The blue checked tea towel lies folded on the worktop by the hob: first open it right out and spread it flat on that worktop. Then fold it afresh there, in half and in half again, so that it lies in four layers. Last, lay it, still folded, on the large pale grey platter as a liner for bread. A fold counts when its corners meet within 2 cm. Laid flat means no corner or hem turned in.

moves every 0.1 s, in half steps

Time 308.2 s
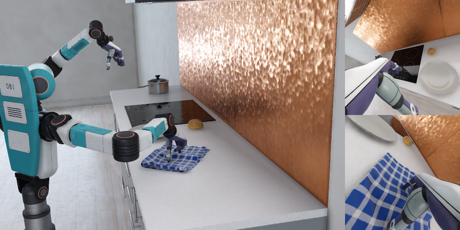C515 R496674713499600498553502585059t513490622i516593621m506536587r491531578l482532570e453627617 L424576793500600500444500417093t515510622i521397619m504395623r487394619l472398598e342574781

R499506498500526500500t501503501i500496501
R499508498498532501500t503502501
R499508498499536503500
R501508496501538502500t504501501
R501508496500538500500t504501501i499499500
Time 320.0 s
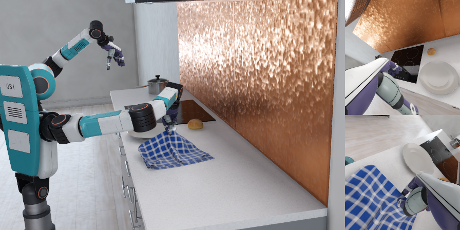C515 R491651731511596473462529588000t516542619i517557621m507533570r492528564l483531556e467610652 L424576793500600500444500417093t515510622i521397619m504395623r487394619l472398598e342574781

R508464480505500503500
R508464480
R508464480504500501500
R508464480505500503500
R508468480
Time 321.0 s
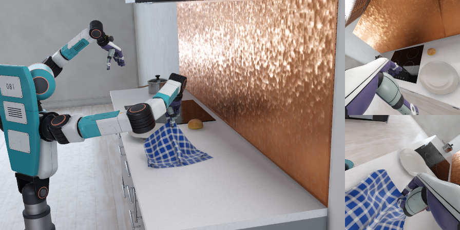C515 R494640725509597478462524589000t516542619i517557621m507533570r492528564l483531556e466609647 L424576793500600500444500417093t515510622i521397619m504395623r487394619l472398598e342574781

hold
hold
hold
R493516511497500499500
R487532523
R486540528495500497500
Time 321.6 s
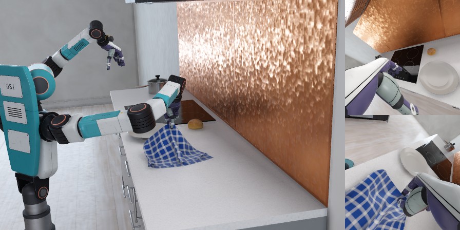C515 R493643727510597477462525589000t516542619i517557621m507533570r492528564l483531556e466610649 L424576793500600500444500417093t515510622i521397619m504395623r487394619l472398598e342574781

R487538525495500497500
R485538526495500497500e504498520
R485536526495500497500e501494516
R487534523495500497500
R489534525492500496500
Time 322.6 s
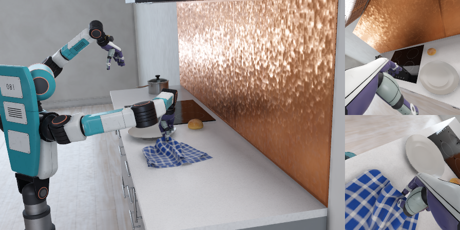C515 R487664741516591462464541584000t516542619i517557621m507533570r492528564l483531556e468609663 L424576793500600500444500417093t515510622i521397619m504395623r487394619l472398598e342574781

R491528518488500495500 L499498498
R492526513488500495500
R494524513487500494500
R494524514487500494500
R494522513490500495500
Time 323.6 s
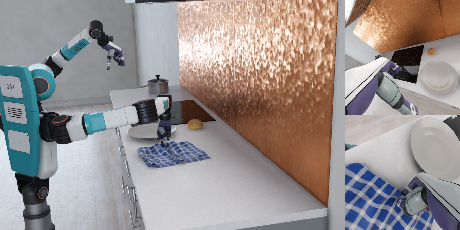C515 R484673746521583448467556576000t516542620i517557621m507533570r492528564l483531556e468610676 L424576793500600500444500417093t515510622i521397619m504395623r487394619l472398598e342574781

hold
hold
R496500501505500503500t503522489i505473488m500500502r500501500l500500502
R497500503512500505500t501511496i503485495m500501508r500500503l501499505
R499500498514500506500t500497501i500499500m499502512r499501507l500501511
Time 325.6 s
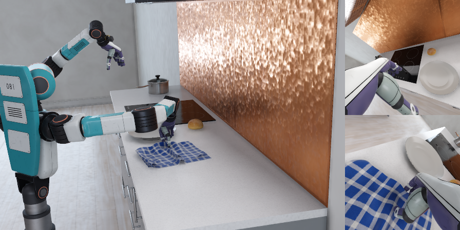C515 R486670742511596473462529588021t515520622i515575623m506537587r491531578l481532571e468614658 L424576793500600500444500417093t515510622i521397619m504395623r487394619l472398598e342574781

R510458474i500503500 L499498498
R513450468t500499500
R515448463t500499500i500501500
R518452458505502503500
R523466446515502508500
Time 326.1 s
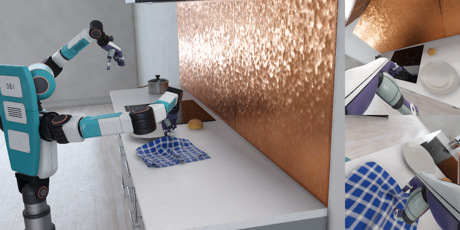C515 R490657732509597477462525589024t515518622i515578623m506537587r491531578l481532571e467612651 L424576793500600500444500417093t515510622i521397619m504395623r487394619l472398598e342574781

R527482434525500511500
R532490429532500513500
R532494429532500513500
R532496429530500514500
R532498431530500514500
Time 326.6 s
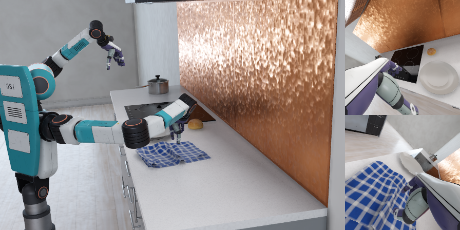C515 R498655716499600502461498592025t515518622i515578623m506537587r491531578l481532571e461619632 L424576793500600500444500417093t515510622i521397619m504395623r487394619l472398598e342574781

R533504428530500514500
R533510426529500512500
R534518424525500511500
R534524422523500512500
R532528422523500512500
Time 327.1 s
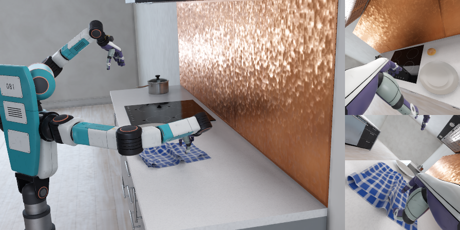C515 R507659694487594530464467587025t515518622i515578623m506537587r491531578l481532571e456623622 L424576793500600500444500417093t515510622i521397619m504395623r487394619l472398598e342574781

R532526429521500508500
R519514456512500505500
hold
hold
hold
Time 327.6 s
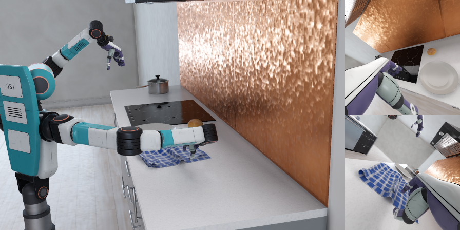C515 R511662687484591538465459584025t515517622i515578623m506537587r491531578l481532571e456624622 L424576793500600500444500417093t515510622i521397619m504395623r487394619l472398598e342574781

R497496503496516499500t500501500i500498500
R494492506490530501500t500505500i500495500
R490488503489536499500i500495500
R491488505489536499500i500496500 L497498499
R492490509489536499500t500502500i500496500l501500500 L499500504
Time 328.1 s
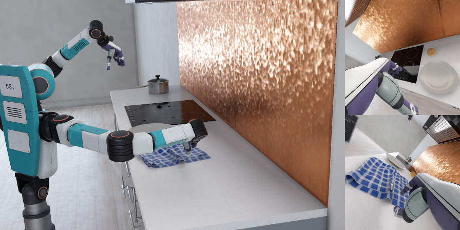C515 R509660688493594532490467594017t515522622i515572623m506537587r491531578l481532571e449625612 L425576793500600500444500417093t515510622i521397619m504395623r487394619l472398598e342574781

R493488511489534499500t501509498i501490499m500499497r500499497l501500498
R492488509489534499500t500501500i499500500m500499500r501500500l501500500
R492490507489536499500i499503500m500500501r500500501
R492492507489536499500
R492492507492536501500i500502500
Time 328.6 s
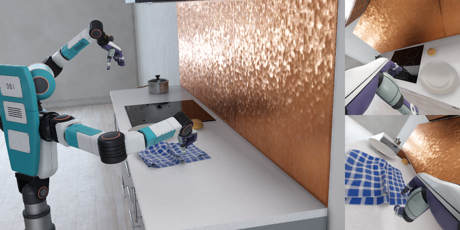C515 R508658690503597522522478595015t515524622i515571623m506536587r491531578l482532570e442624605 L424576793500600500444500417093t515510622i521397619m504395623r487394619l472398598e342574781

R493494504492536501500
R493496504489536499500
R492496507490536503500e491488492
R490496509494536506500e497496497
R492498507496536506500e497492497 L497498499
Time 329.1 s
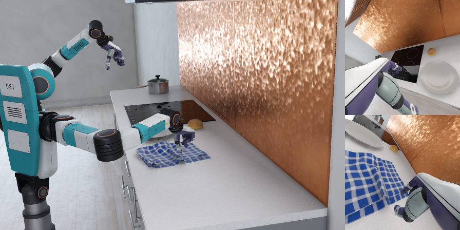C515 R506657692506599513554486583015t515524622i515571623m506536587r491531578l482532570e439620603 L424576793500600500445500417093t515510622i521397619m504395623r487394619l472398598e341574781

R492500507496536506500
R492502507494536506500
R492502507494536506500
R492504507496536506500
R492504509496536506500 L499500498
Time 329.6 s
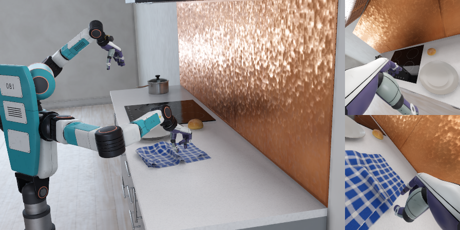C515 R504658693504600506579493561015t515524622i515571623m506536587r491531578l482532570e441618604 L424576793500600500444500417093t515510622i521397619m504395623r487394619l472398598e342574781

R492504509494538506500
R492504509494536506500
R490504509496536506500 L498498501
R492502507495534504500
R495502504497520503500
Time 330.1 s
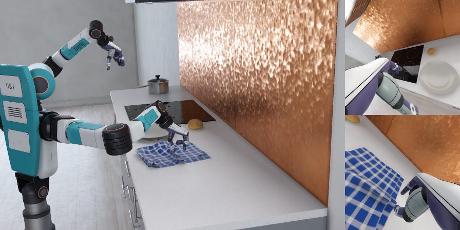C515 R502659695500600501595500532015t515524622i515571623m506536587r491531578l482532570e447618610 L424576793500600500444500417093t515510622i521397619m504395623r487394619l472398598e342574781

R498500501498506501500
R499500498
hold
hold
L500500500
R502510499t500499500i500502500
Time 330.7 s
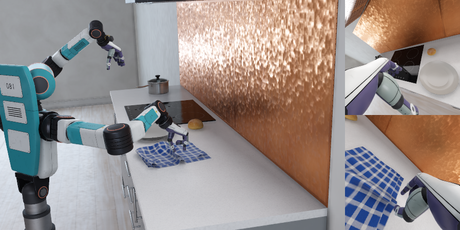C515 R502660695500600500595500531015t515524622i515571623m506536587r491531578l482532570e447618610 L424576793500600500444500417093t515510622i521397619m504395623r487394619l472398598e342574781

R506530498
R506544500i500501500
R506542498
R502536499
R499532498e500508500
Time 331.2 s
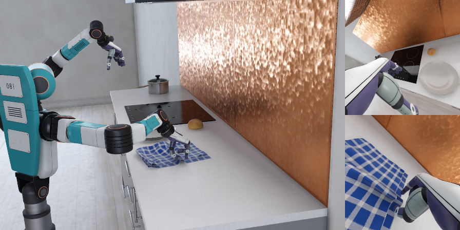C515 R503670695500600500595500531017t515523622i515572623m506536587r491531578l482532570e447618611 L425577794500600500444500417093t515510622i521397619m504395623r487394619l472398598e342574781

R499522498
R500508500
R499502503
R499500503
Rt500503500i500497500
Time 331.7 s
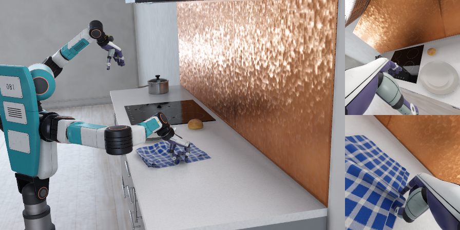C515 R503673695500600500595500531017t515523622i515572623m506536587r491531578l482532570e447619611 L424576793500600500444500417093t515510622i521397619m504395623r487394619l472398598e342574781

Rt500505500i500496500
Ri500496500
R499498496t500504500i500496500
Rt500504500i500495499
Ri500495499
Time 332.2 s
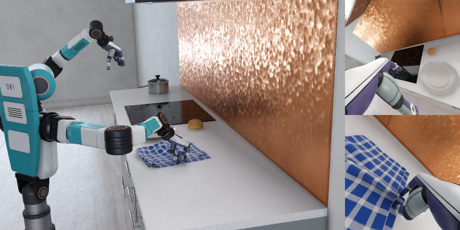C515 R503673695500600500595500531006t515530622i515565622m506536587r491531578l482532570e447619611 L424576793500600500444500417093t515510622i521397619m504395623r487394619l472398598e342574781

Rt500504500
Rt500504500i500501500
Rt500504500
Rt500504500
Rt500504500i500502500
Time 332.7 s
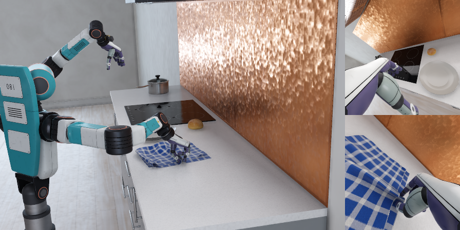C515 R503673695500600500595500531001t515535622i516565622m506536587r491531578l482532570e447619611 L424576793500600500444500417093t515510622i521397619m504395623r487394619l472398598e342574781

Rt500504500i500505501
Rt500504500i500506501
Rt500504500
Rt500504500
Rt500504500
Rt500504500
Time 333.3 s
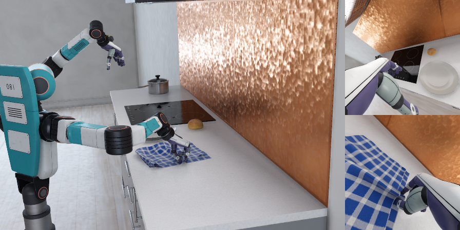C515 R503673695500600500595500531000t515540623i515571623m506537588r491531578l482532570e447619611 L424576793500600500444500417093t515510622i521397619m504395623r487394619l472398598e342574781

Rt500505500
Rt500506499
Rt499507499m500499499
hold
Rt499507499
Rt500509496i500489499m500498498r500500499
Rt502521489i503477495m500498496r500499496l501500498
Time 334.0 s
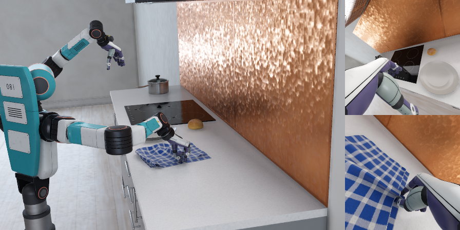C515 R503673695500600500595500531000t516543623i515565623m506538588r491531578l482532570e447619611 L424576793500600500444500417093t515510622i521397619m504395623r487394619l472398598e342574781

Rt504530482i505468490l502499496
Rt503529482i505472489m500498496r500499496
Rm501498496r500499496l502500496
Rm501498496r500499496l502500496
Rt503530483i505473489m500498496r500499496l501499496
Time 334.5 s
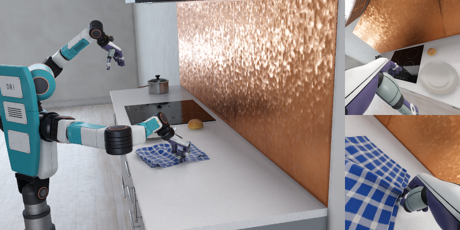C515 R503673695500600500595500531000t517546621i516560622m506538586r492529572l483531563e447619611 L424576793500600500444500417093t515510622i521397619m504395623r487394619l472398598e342574781

Rm500498496r500499496l501499496
Rm500498496r500499496l501500497
Rt503530482i505472488m501498496r500499496l501500497
Rr500499496
R499496503m500498496r500500496l500501498
R496488508
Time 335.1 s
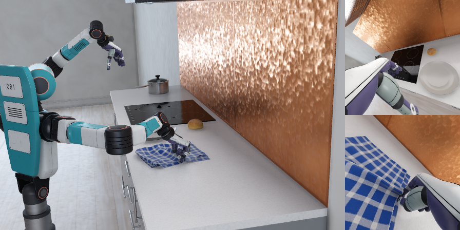C515 R503673695500600500595500531000t517547621i517560622m506538584r492528567l484530558e448619611 L425576794500600500444500417093t515510622i521397619m504395623r487394619l472398598e342574781

R495482510m500498496r500500497l500501499
R494482513m501498496r500500497
R495488516
R495492516m501499496r500501498
R493490517
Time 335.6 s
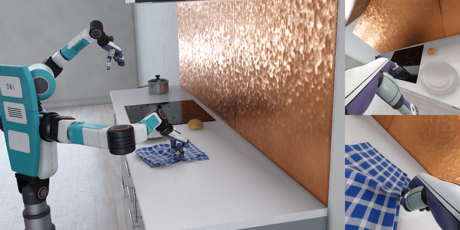C515 R502669700500600500595500531000t517547621i517561622m506538582r492528564l483531556e450619613 L424576793500600500444500417093t515510622i521397619m504395623r487394619l472398598e342574780

R494490519
R495494516m500499496
hold
L497498499
R498498501501500502500m500499496
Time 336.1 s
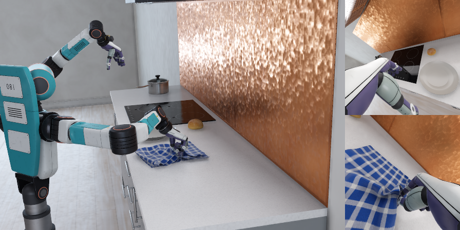C515 R501668702500600500595500531000t517547621i517561622m506538580r492529564l483531556e451620615 L424576793500600500444500417093t515510622i521397619m504395623r487394619l472398598e342574781

Rm500499496
Rm501499496
R499500498m501499497
R501500496m500499497
R504504486
R506508479
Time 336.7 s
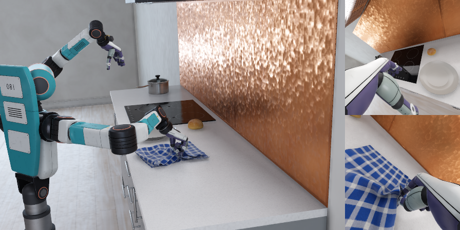C515 R501668701499600500595501531000t517547621i517561622m506537576r492529564l483531556e451619614 L424576793500600500444500417093t515510622i521397619m504395623r487394619l472398598e342574781

R507510477m501498498
R506512479
R505516482m500498498
R503514484t503528483i505472488l500500501
R502508493t501517490i503479493m500499501r500500503l501500505
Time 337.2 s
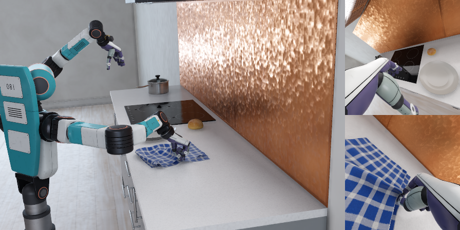C515 R503672696499600500595501531000t517547621i516561622m506535575r492529564l483531556e448618611 L424576793500600500444500417093t515510622i521397619m504395623r487394619l472398598e342574781

Rt499500498i501491498m500500507r499501510l501499508
Rt498490501i500498500m500501507r499501508l499501509
R499498498t498490501m500500509r499501505l499501506
Rt498491500i500501500m500501507r500501503l500501504
Rr500501503l500501502
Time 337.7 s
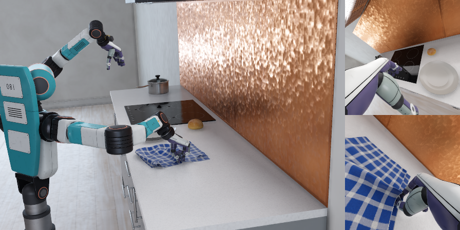C515 R503672695499600500595501531000t515537622i516559622m506535584r491530574l482531566e448618611 L424576793500600500444500417093t515510622i521397619m504395623r487394619l472398598e342574781

Rt500499500r500501503l500501502
Rt500499500i499502500l500501502
Rt500498500i499504501l500500504
Rl500500503
hold
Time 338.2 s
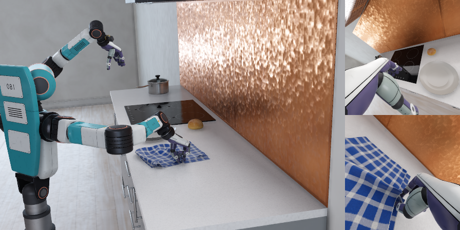C515 R503672695499600500595501531002t515532622i516562622m506536586r491531578l482532570e448618611 L425576793500600500444500417093t515510622i521397619m504395623r487394619l472398598e342574781

R499498498t501499500i500502500
Rt500496500i499504500 L500500500
R499500504t500496500 L499500503
Ri500502500
hold
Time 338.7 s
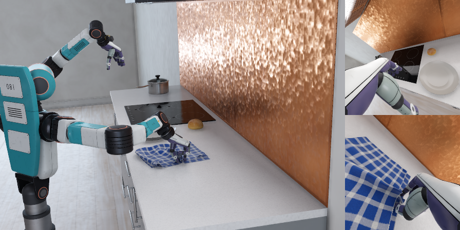C515 R503672696499600500595501531008t515528622i515566623m506536586r491531578l482532570e448618611 L424576793500600500444500417093t515510622i521397619m504395623r487394619l472398598e342574781

hold
Rt501497500i500504500
Rt500497500
hold
Rt500499500
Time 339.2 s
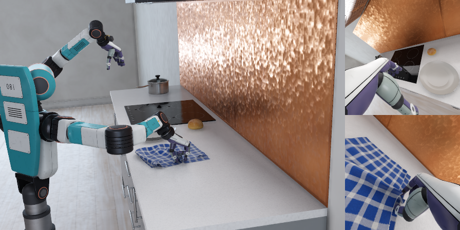C515 R503672696499600500595501531012t515526622i515570623m506536587r491531578l482532570e448618611 L424576794500600500445500417093t515510622i521397619m504395623r487394619l472398598e342574781

R500492494
R503476489
R505456488t500497500i500503500
R508442499497500505500
R514438518495500510500
